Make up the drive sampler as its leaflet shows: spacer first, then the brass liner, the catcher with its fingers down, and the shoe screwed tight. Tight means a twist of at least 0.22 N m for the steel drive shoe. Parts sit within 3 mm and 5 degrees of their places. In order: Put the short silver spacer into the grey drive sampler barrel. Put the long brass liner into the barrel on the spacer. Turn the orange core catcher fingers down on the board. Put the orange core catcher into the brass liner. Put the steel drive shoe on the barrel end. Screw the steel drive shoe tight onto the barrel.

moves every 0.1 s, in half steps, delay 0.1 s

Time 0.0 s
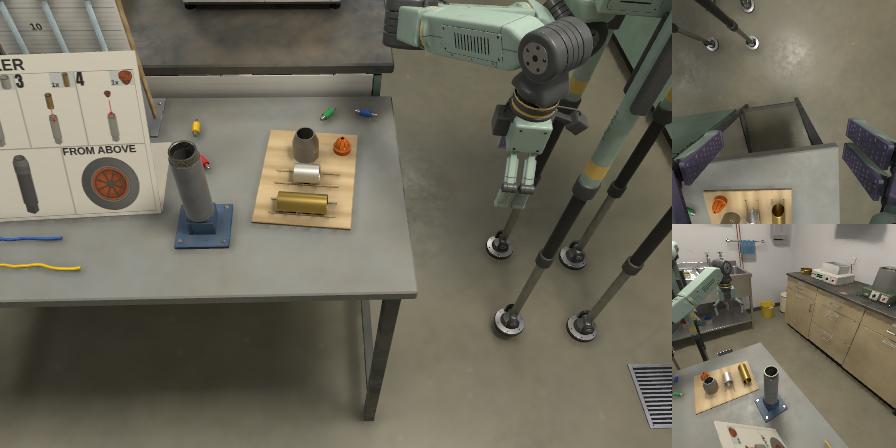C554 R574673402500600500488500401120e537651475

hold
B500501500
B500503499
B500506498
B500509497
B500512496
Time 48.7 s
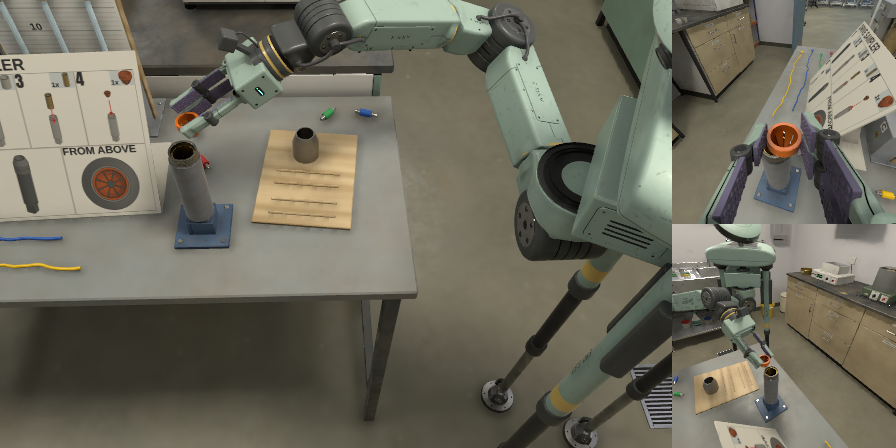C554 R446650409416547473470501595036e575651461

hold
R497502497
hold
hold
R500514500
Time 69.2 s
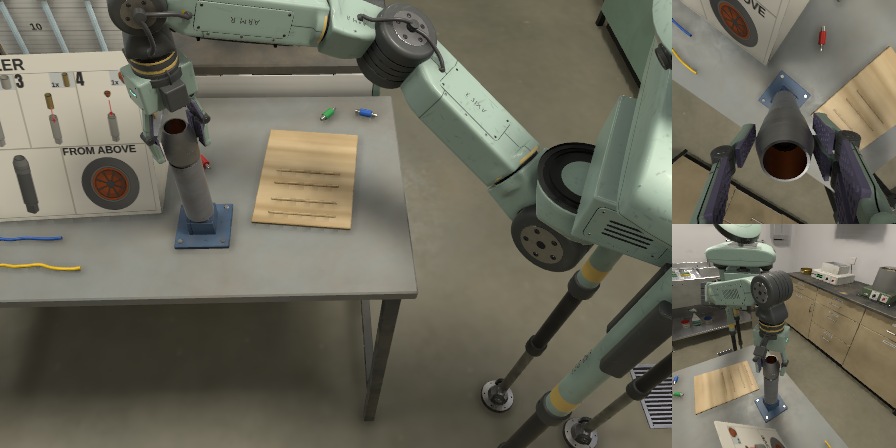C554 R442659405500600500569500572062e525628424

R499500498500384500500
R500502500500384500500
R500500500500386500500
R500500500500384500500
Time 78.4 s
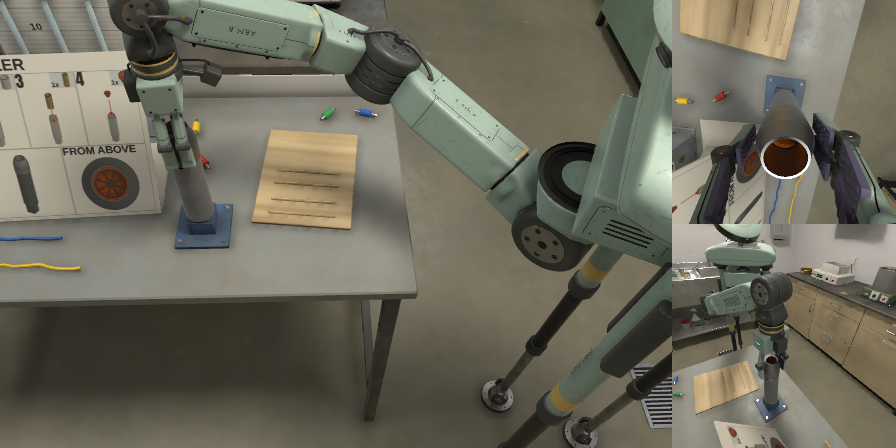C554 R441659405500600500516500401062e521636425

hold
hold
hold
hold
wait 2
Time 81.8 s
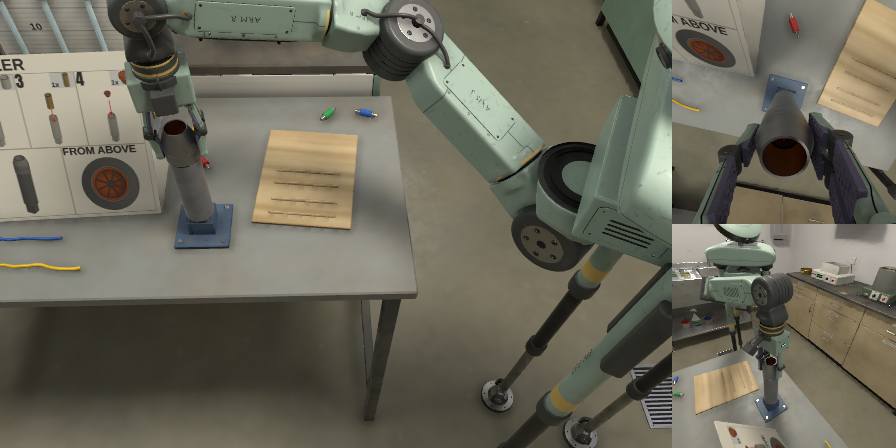C554 R442660405500600500598500518053e527623422

R498502501501614502500e500504503
R498502501500616500500
R498500501500608500515
R498500501501568502509
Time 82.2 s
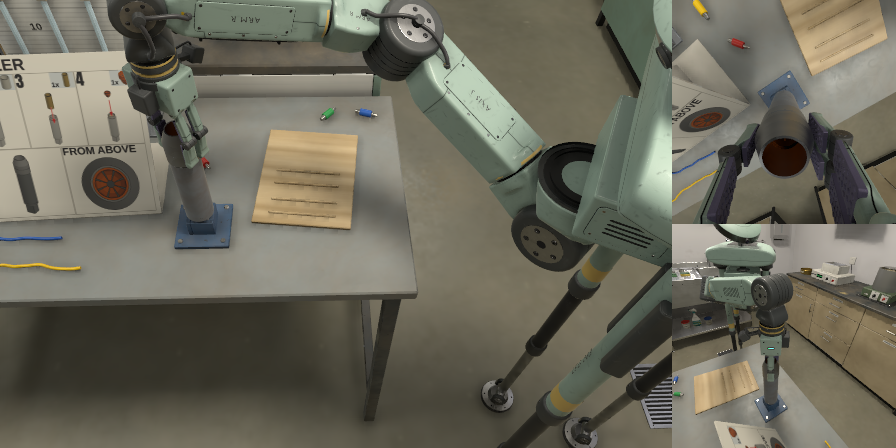C554 R442660405501600500579499439053e527623422

R498500501501526502500
R500500500500504500500
R500500500500492500500
R500500500500454500500
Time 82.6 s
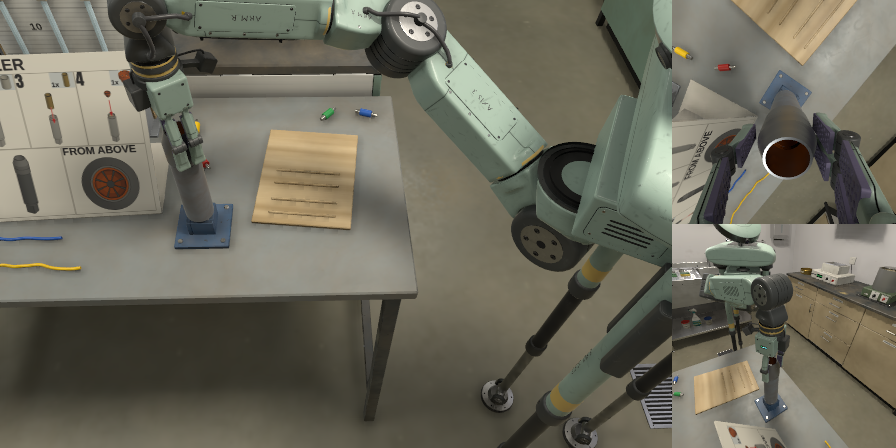C554 R441660406500600500557500418062e527622422

R500500500500412500500
R500500500500390500500
R500500500500384500500
R500500500500384500500
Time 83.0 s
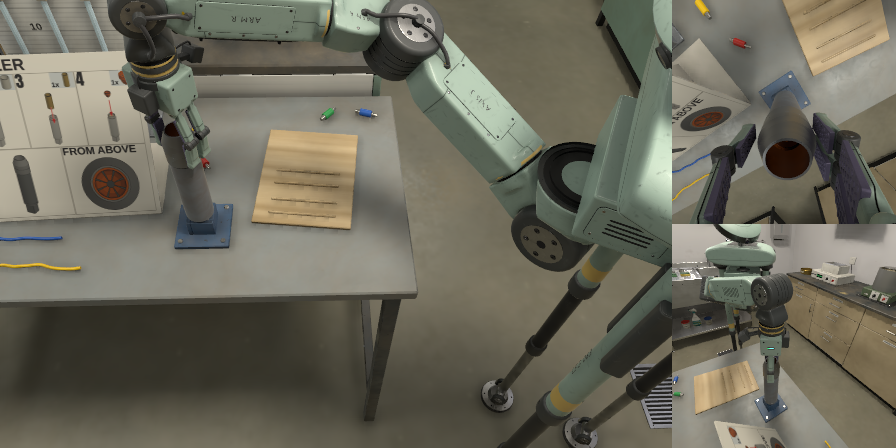C554 R441660406500600500591500458062e527624423

R500500500500386500500
R499502498500382500500
R500500500500384500500
R500500500500386500500
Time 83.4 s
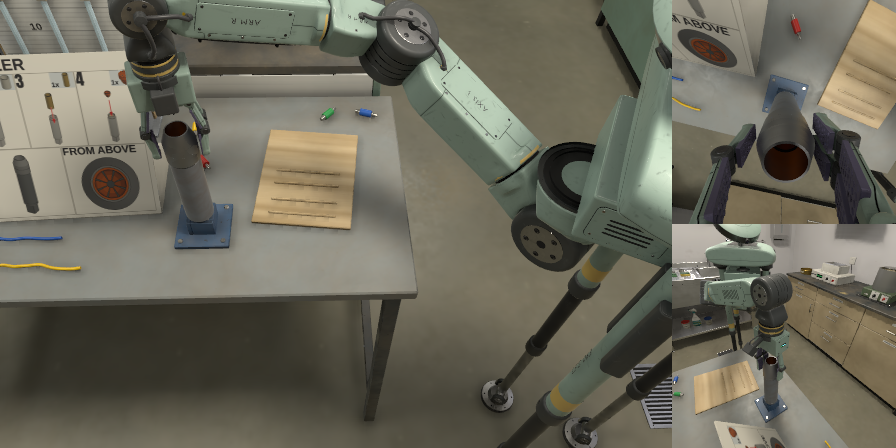C554 R441660406500600500592500539062e525627424

R500500500500386500500
R500500500500384500500
R502500499500384500500
R500500500500386500500
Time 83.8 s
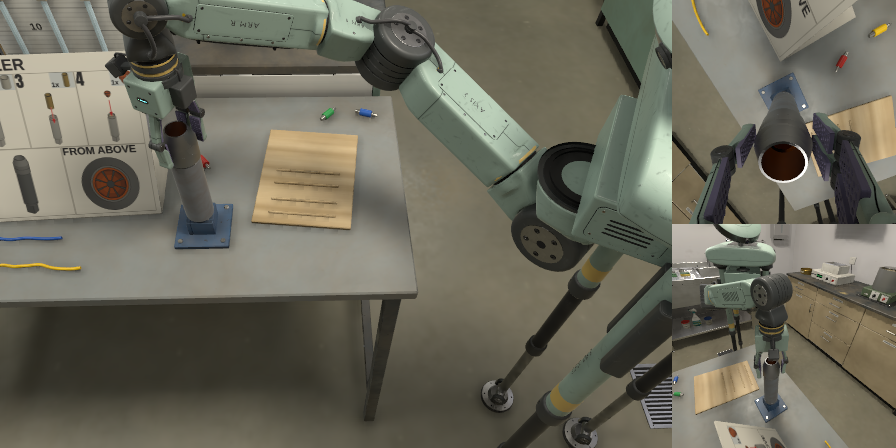C554 R441660406500600500532500595062e524629424

R500500500500386500500
R500502500500388500500
R502502499500386500500
R500500500500384500500
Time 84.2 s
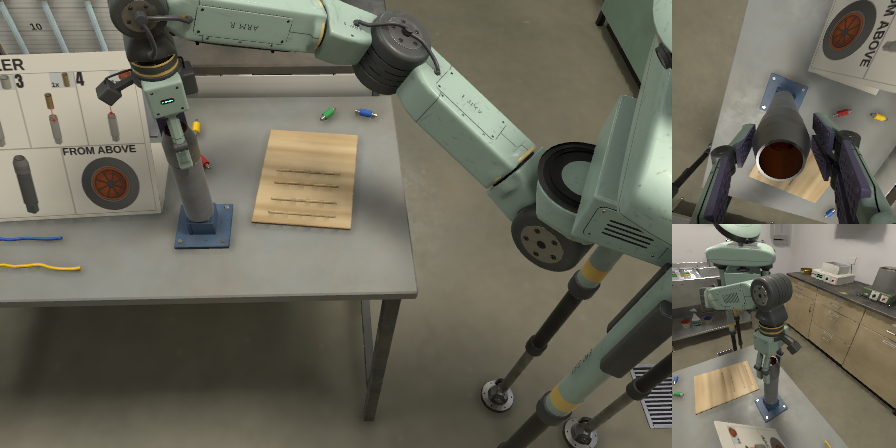C554 R441660406500600500453500588062e523632425

R500500500500384500500
R500500500500382500500
R500500500500384500500
R500500500500384500500
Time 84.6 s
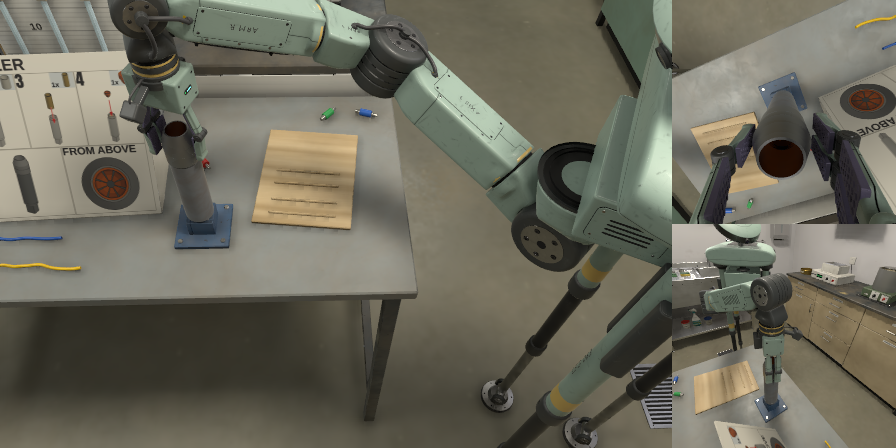C554 R441660406500600500403500524062e523633425

R500500500500386500500
R500500500501382502500
R500500500500384500500
R500500500500384500500
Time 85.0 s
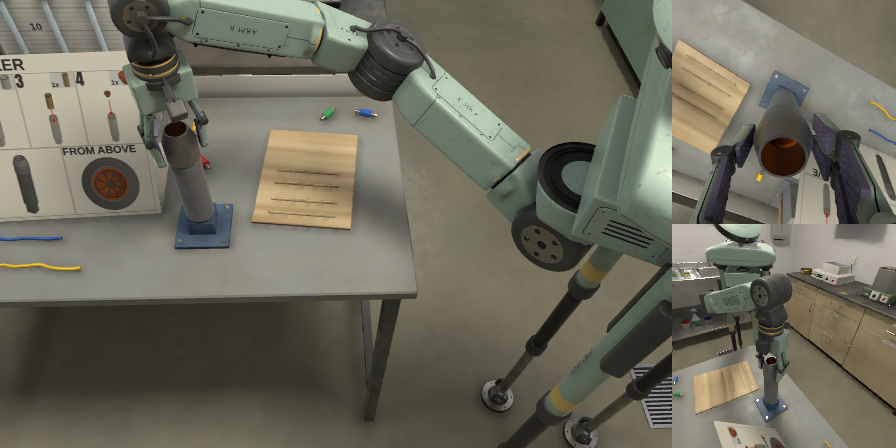C554 R441660406500600500417500444062e522635426

R500500500500390500500
R500500500500430500500
hold
hold
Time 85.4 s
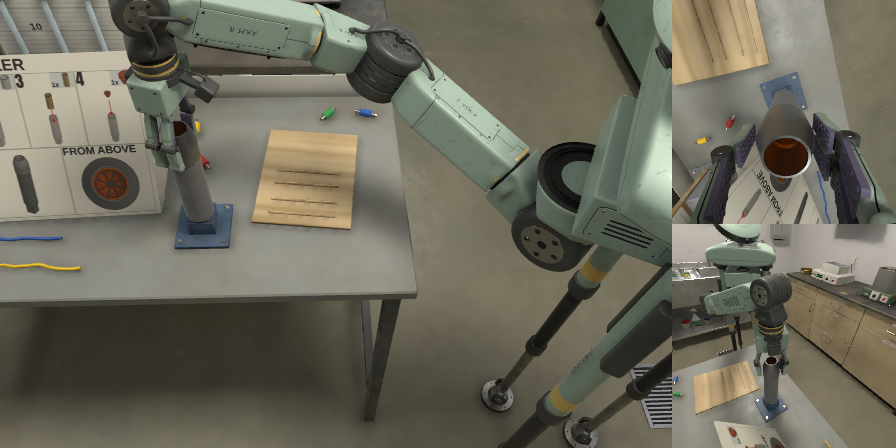C554 R441660406500600500473500404062e521636426

R500500500500500500481
hold
hold
hold
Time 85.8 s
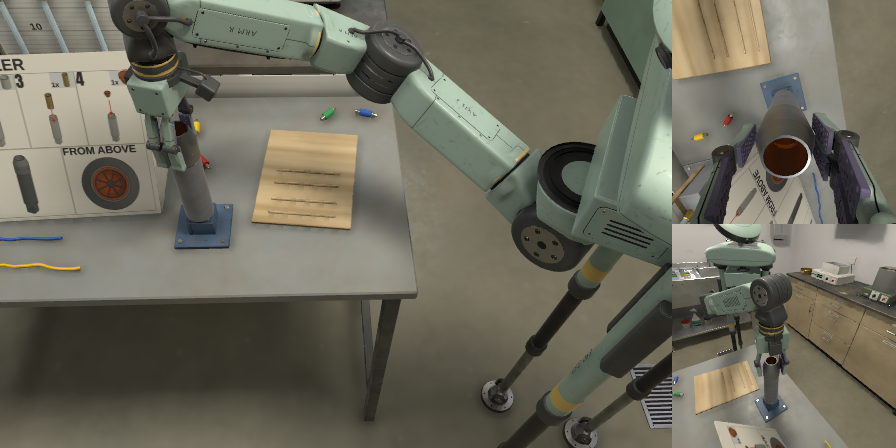C554 R441660406500600500475500403058e521636425

hold
hold
hold
hold
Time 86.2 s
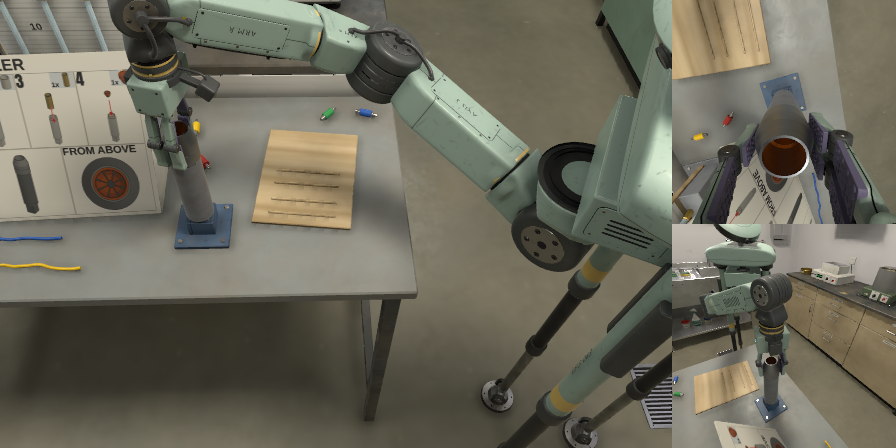C554 R441660405500600500475500403053e521636425

R500500500500546500500e507482499
R500500500500594500500e510476499
R500500500500616500500
R500500500500616500500
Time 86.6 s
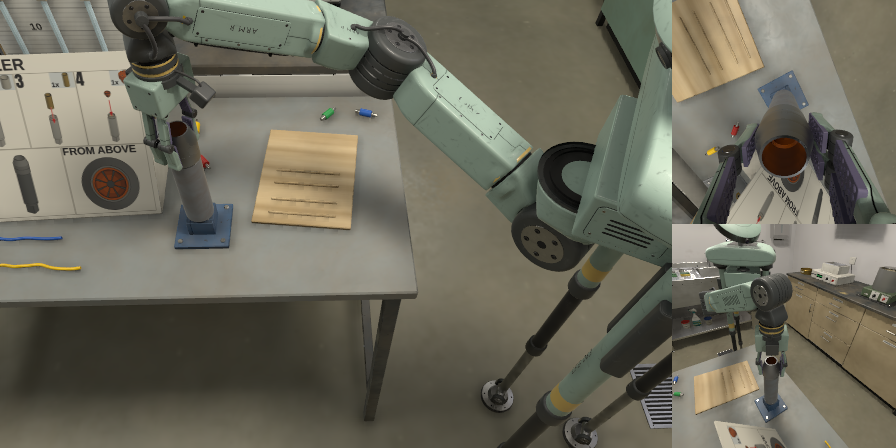C554 R441660405500600500447500415053e523633425

R500500500500614500500
R500500500500616500500
R499500498500618500500
R499500498500618500500
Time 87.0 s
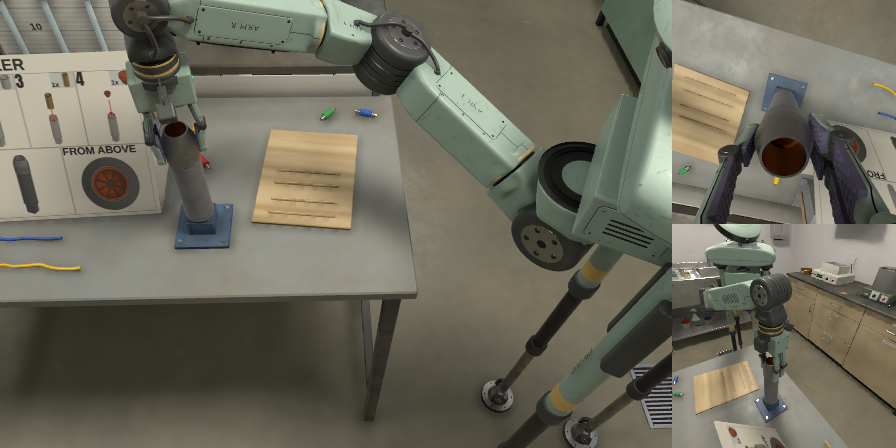C554 R442660406500600500402500483053e524631425

R499500498500614500500
R499500498500614500500
R499500498501614502500e502496499
R497500500501616502500
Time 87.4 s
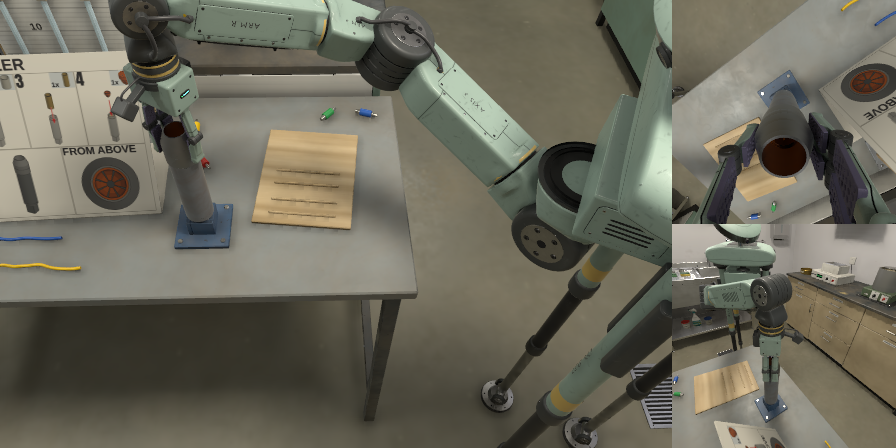C554 R442660406500600500421500562053e525629425

R497500500501618502500
R498500501501618502500
R500500500501616502500
R498500501500616500500
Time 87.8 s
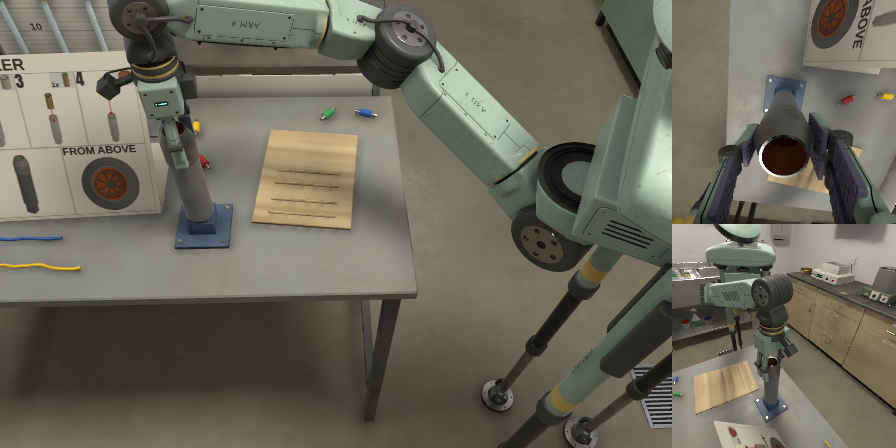C554 R442660405500600500492500600053e525628424

R498500501500614500500
R500500500500616500500
R500500500500618500500
R498500501500616500500
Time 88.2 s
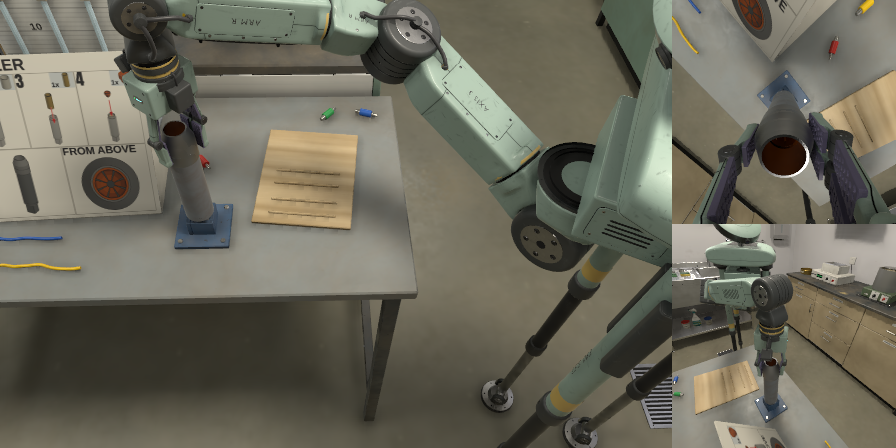C554 R442660405500600500569500572053e526625423

R498500501500614500500e503492497
R498500501501616502500e500502503
R500500503501618502500e498506504
R500500503500620500500e499500498
